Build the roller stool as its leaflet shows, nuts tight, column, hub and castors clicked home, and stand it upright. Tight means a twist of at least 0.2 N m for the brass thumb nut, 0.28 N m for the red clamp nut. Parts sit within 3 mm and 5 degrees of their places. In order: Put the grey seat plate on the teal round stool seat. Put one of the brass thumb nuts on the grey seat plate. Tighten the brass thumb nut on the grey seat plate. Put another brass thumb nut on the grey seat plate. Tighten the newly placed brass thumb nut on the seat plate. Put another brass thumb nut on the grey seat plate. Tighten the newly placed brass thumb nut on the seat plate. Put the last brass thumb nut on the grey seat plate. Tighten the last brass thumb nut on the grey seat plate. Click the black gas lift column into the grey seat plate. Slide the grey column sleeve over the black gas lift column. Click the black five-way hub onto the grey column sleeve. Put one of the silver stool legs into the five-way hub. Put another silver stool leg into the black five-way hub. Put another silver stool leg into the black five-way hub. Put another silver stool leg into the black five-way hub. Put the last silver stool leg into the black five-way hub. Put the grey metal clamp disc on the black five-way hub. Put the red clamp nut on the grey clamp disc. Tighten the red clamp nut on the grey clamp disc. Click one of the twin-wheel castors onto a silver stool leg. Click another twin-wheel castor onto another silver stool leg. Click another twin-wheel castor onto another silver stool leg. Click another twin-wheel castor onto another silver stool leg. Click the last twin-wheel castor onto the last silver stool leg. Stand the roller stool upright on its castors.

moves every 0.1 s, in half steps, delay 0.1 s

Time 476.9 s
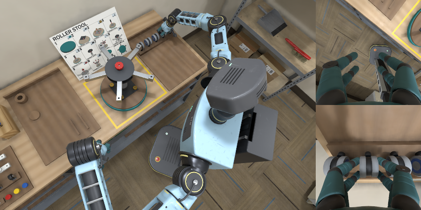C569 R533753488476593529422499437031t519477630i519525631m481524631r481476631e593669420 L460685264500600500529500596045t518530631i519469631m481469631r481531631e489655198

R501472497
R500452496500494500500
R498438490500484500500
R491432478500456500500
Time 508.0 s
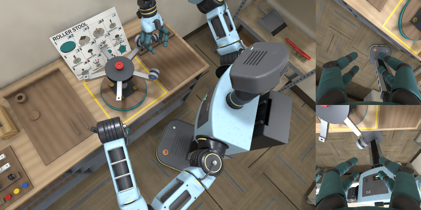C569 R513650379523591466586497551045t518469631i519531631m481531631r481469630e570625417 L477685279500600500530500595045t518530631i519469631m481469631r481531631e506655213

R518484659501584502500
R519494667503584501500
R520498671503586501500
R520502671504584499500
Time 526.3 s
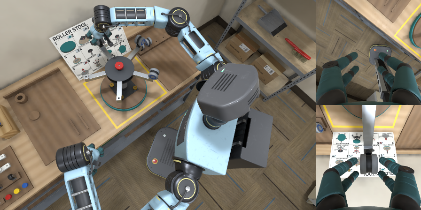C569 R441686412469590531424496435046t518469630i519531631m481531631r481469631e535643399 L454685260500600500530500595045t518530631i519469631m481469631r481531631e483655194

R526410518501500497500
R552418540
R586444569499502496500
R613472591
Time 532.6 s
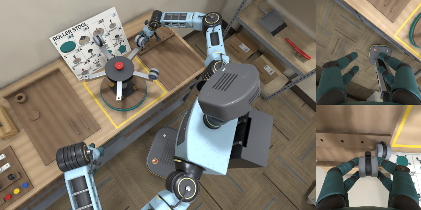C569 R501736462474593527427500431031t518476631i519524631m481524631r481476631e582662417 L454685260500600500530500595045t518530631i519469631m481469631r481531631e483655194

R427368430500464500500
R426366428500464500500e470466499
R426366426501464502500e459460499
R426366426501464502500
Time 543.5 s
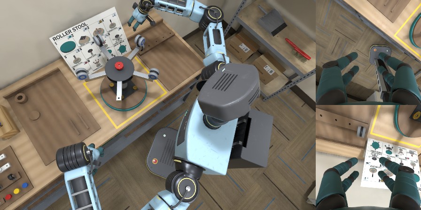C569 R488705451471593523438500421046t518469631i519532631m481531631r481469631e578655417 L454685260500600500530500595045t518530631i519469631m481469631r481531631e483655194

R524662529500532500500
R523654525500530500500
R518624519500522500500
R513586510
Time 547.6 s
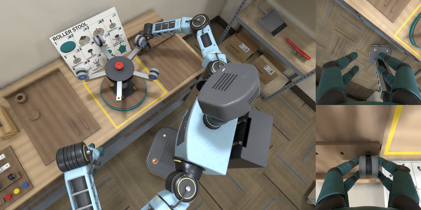C569 R493753456476593529422500437031t519477630i519524631m481524631r481476631e569665416 L454685260500600500530500595045t518530631i519469631m481469631r481531631e483655194

R503472497
R503448497502498499500
R502422495502492499500
R500388489500476500500
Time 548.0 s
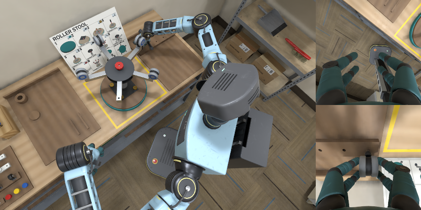C569 R493746456476593529423500436031t519477630i519524631m481524631r481476631e573663417 L454685260500600500530500595045t518530631i519469631m481469631r481531631e483655194

R500360483500460500500
R498342479500448500500
R497332475500442500500
R497330475500440500500
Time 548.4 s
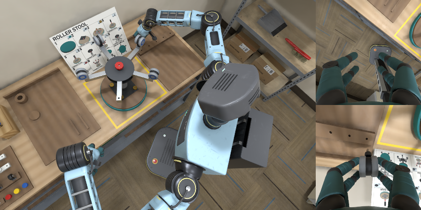C569 R493725453470593523439500421031t519477630i519524631m481524631r481476631e580660417 L454685260500600500530500595045t518530631i519469631m481469631r481531631e483655194

R497328475501438502500
R497328475501438502500e501470497
R496330474500438500500e486462497
R496334469500438500500e467454498
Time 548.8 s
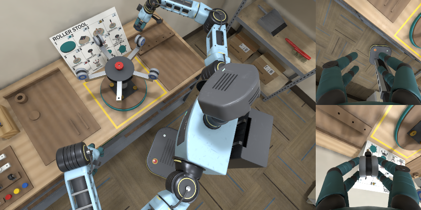C569 R492697449463592512469500405031t519477630i519524631m481524631r481476631e584657416 L454685260500600500530500595045t518530631i519469631m481469631r481531631e483655194

R494342464500438500500
R491362450499438503500
R489384433499438503500
R485414413498438501500
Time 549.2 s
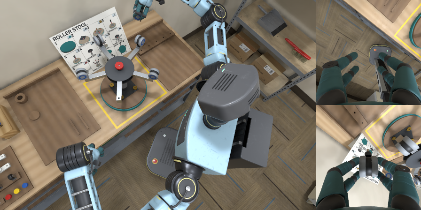C569 R491672443461592498504500400031t519477630i519524631m481524631r481476631e579650416 L454685260500600500530500595045t518530631i519469631m481469631r481531631e483655194

R483440397500436500500
R477470376500436500500t499519493i501468485m501468485r501532485
R475494360499438503500
R471514346498438501500
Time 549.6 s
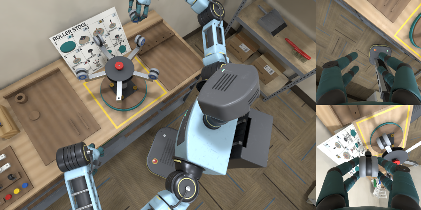C569 R487663422464592484543501410031t518476630i519524631m481524631r481476631e574646415 L454685260500600500530500595045t518530631i519469631m481469631r481531631e483655194

R471524339498438501500e473494498
R471530335498438501500e462492496
R471534333496438501500e452490493
R470534331496438500500e440492489
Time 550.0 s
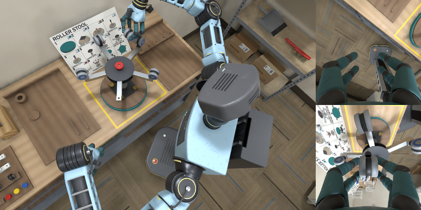C569 R482668395472592472572501430031t518476630i519524631m481524631r481476631e569645414 L454685260500600500530500595045t518530631i519469631m481469631r481531631e483655194

R470534331496436500500e427490484
R471534333496436501500e416492477
R471532333496438501500e408492470
R471532333496438501500e398492459
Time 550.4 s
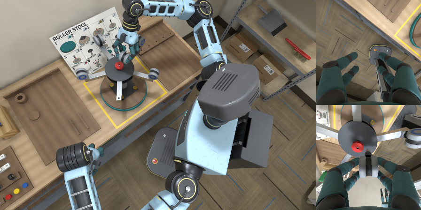C569 R477674367484592463592500460031t518476630i519524631m481524631r481476631e556643411 L454685260500600500530500595045t518530631i519469631m481469631r481531631e483655194

R471532333496438501500e391494448
R469534336496440501500
R472536348496444501500
R481540387496460501500
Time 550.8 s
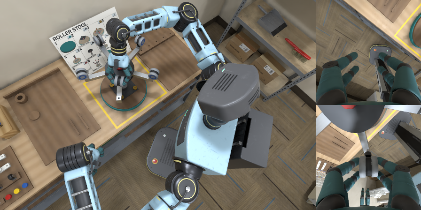C569 R472679340498591459600499494031t518476630i519524631m481524631r481476631e538642401 L454685260500600500530500595045t518530631i519469631m481469631r481531631e483655194

R490538431498476501500
R499526470
R503514490498496501500
R504504499
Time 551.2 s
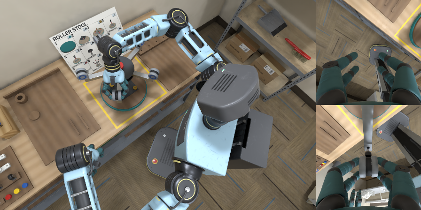C569 R471684332503591459600499505031t518476630i519524631m481524631r481476631e532644397 L454685260500600500530500595045t518530631i519469631m481469631r481531631e483655193

hold
hold
hold
hold
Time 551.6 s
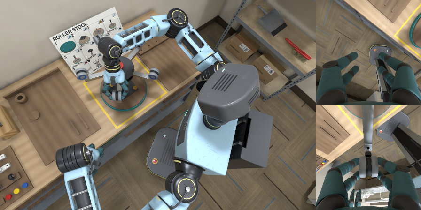C569 R471685332502591458600499505031t518476630i519524631m481524631r481476631e532644397 L454685260500600500530500595045t518530631i519469631m481469631r481531631e483655193

hold
hold
hold
R505500502
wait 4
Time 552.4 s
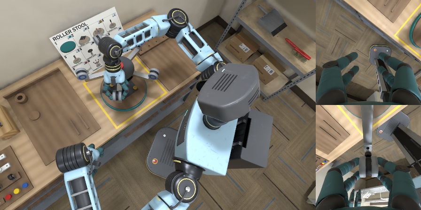C569 R471685332502591458600499505031t518476630i519524631m481524631r481476631e533644398 L454685260500600500530500595045t518530631i519469631m481469631r481531631e483655193

R502500499
R503504497500498500500
R503506492
R503506490
R503506492500498500500
R504504494
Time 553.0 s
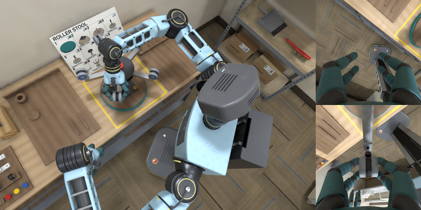C569 R471686331503591458600499505031t518476630i519524631m481524631r481476631e532645397 L454685260500600500530500595045t518530631i519469631m481469631r481531631e483655193

hold
R504504499
R503508501
R503512501
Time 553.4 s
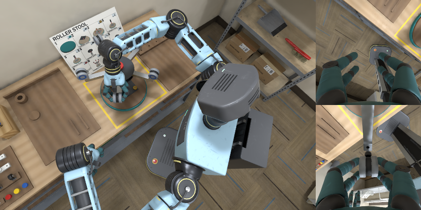C569 R471687330503591458600499506031t518476630i519524631m481524631r481476631e532645397 L454685260500600500530500595045t518530631i519469631m481469631r481531631e483655193

R503514501
R503518501
R501522502
R501526504
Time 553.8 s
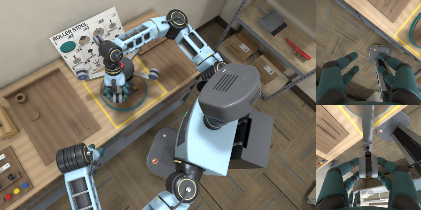C569 R471687330503591458600500506031t518476630i519524631m481524631r481476631e532645397 L454685259500600500530500595045t518530631i519469631m481469631r481531631e483655194

R499500503500500500500
R501500504
hold
hold
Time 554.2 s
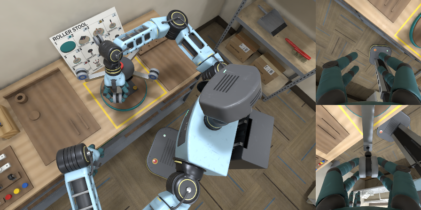C569 R471687330503591458600500506031t518476630i519524630m481524631r481476631e532645397 L454685259500600500530500595045t518530631i519469631m481469631r481531631e483655194

R503502501
hold
hold
R503500501501500497500
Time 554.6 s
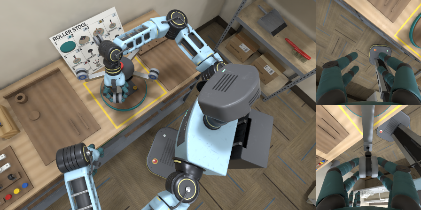C569 R471687330503591458600500506031t518476630i519524630m481524631r481476631e532645397 L454685260500600500530500595045t518530631i519469631m481469631r481531631e483655194

R503496501
R503494501
hold
hold
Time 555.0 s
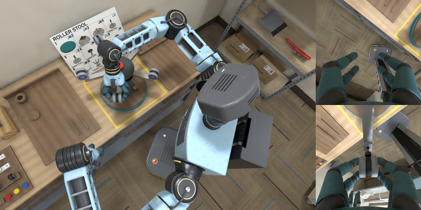C569 R471687330504591459600498506031t518476630i519524630m481524631r481476631e531645396 L454685260500600500530500595045t518530631i519469631m481469631r481531631e483655194

hold
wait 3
R503498501
R503496501
R503494501
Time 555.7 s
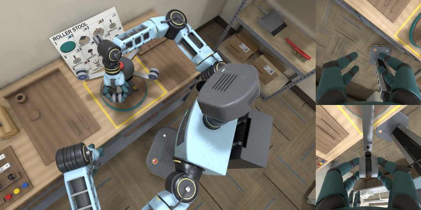C569 R471686330504591459600499506031t518476630i519524630m481524631r481476631e531645396 L454685260500600500530500595045t518530631i519469631m481469631r481531631e483655193

hold
hold
hold
R504498500
hold
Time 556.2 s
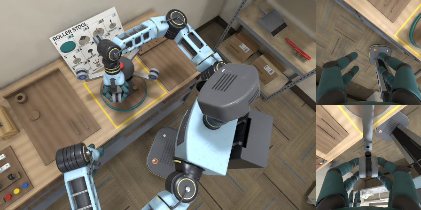C569 R471686330504591459600499506031t518476630i519524630m481524631r481476631e531645396 L454685260500600500530500595045t518530631i519469631m481469631r481531631e483655193

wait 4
R501500504498500501500
R503500507
R503502512497500503500
R503502512
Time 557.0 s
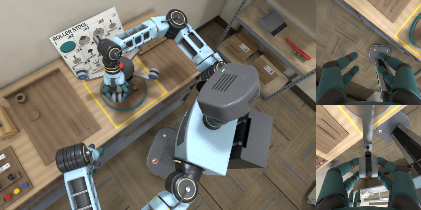C569 R471686330504591458600499506031t518476630i519524630m481524631r481476631e532645397 L454685260500600500530500595045t518530631i519469631m481469631r481531631e483655193

R504502509
R504502505498500501500
R503506501
R503510501
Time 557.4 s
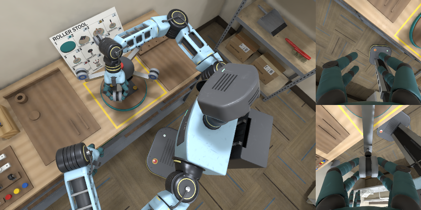C569 R471687332503590457600500506031t518476630i519524630m481524631r481476631e533646398 L454685260500600500530500595045t518530631i519469631m481469631r481531631e483655193

R503512501
R503512501
R503512501
R503514501
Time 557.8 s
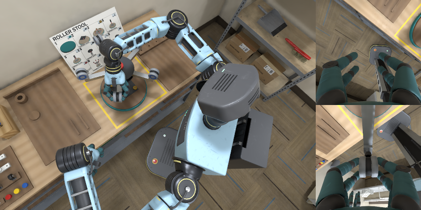C569 R471689332503590457600500506031t518476630i519524630m481524631r481476631e533647398 L454685260500600500530500595045t518530631i519469631m481469631r481531631e483655193

R503514501
R503514501
R504514500
R504516500
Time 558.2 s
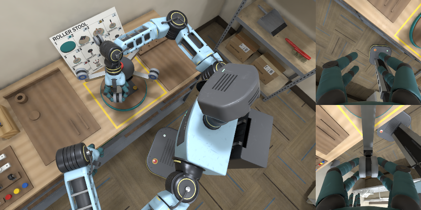C569 R471691332503590457600500506031t518476630i519524630m481524631r481476631e533648399 L454685260500600500530500595045t518530631i519469631m481469631r481531631e483655194

R503518501
R503522501
R503526501
R501500502500500500500
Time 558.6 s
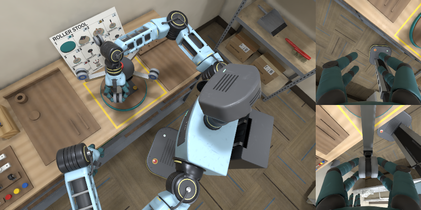C569 R471691332502590456600501506031t518476630i519523630m481523631r481476631e533648399 L454685259500600500530500595045t518530631i519469631m481469631r481531631e483655194

hold
hold
hold
hold
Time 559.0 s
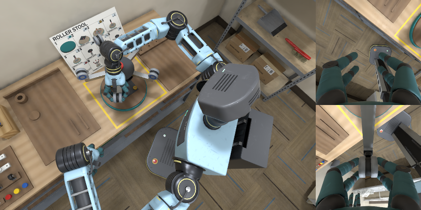C569 R471691332503590456600500506031t518476630i519523630m481523631r481476631e533648399 L454685260500600500530500595045t518530631i519469631m481469631r481531631e483655194

hold
R504498500503500501500
R504494500
hold
hold
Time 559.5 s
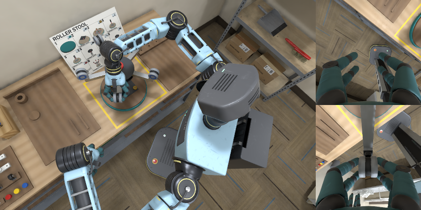C569 R471691332503590457600500506031t518476630i519523630m481523631r481476631e533648399 L454685260500600500530500595045t518530631i519469631m481469631r481531631e483655194

hold
hold
hold
R504498500500500500500
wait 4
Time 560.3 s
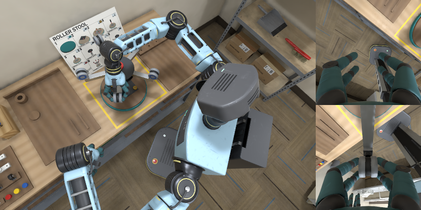C569 R471691332503590457600500506033t518475630i519524630m481524631r481474631e533648399 L454685260500600500530500595045t518530631i519469631m481469631r481531631e483655193

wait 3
Rt500515495i500477491m500477491r500524491
Rt500504499i500493498m500493498r500507498
R502496499t500499500i500501500m500501500r500499500
Rt500497500i500503500m500503500r500497500
R502496499t500496500i500504500m500504500r500496500
hold
Ri500503500m500504500r500497500
Ri500503500
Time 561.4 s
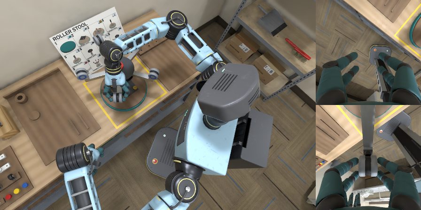C569 R471690332503590457600500506042t518470630i519529630m481529631r481470631e533648398 L454685260500600500530500595045t518530631i519469631m481469631r481531631e483655193

Rt500499501m500503500
Rr500499500
Rt500499501i500502501
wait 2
R504488500 L503498501500488500500
R505476502 L503498501500474500500
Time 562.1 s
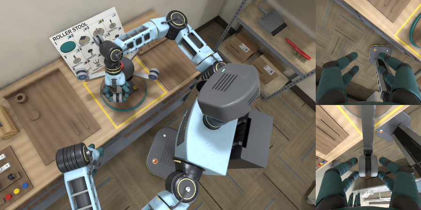C569 R471690332503590457600500506046t518469631i519532631m481531631r481469631e533648398 L454685260500600500530500595045t518530631i519469631m481469631r481531631e483655193

R511460511503506501500 L504498500500450500500
R518450525506514500500 L504498500500428500500
R538456552513532499500 L504498500500408500500
R555470579519548499500 L505498502500398500500
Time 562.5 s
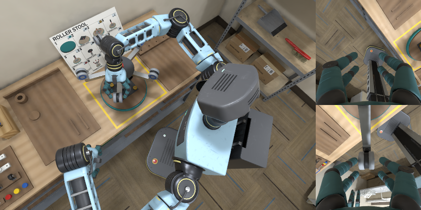C569 R472684334501591459600500501047t518469631i519532631m481531631r481469631e534645399 L454685260500600500500500600045t518530631i519469631m481469631r481531631e483655193

R572486605525564497500 L505498502500394500500
R581498623528576493500 L505498502500392500500
R586506631529582486500 L505498502500392500500
R587508633529584482500e602498535 L504498500498390501500e501492502
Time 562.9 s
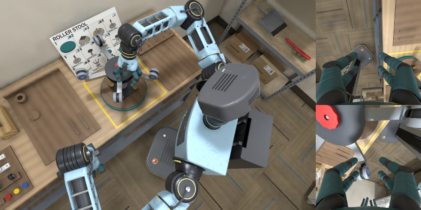C569 R485682355489596476591501459047t518469631i519532631m481531631r481469631e554642410 L454685260500600500435500576045t518530631i519469631m481469631r481531631e483655193

R586510630528582478500e589502525 L504498500498390501500
R582508625525578477500 L503498501500392500500
R573508609520568479500 L503498501500394500500
R559506590516558481500 L503498501500400500500
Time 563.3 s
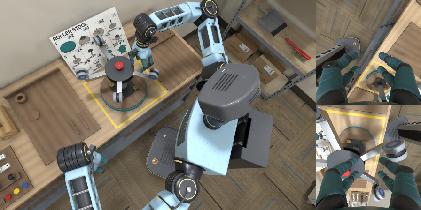C569 R497683374492599492567500426047t518469631i519532631m481531631r481469631e566643413 L455685260500600500405500531045t518530631i519469631m481469631r481531631e483654193

R543506565511542485500 L502498499500412500500
R530504544508528488500 L504498499500426500500
R518502523506516493500 L504498499500446500500
L504498499500464500500
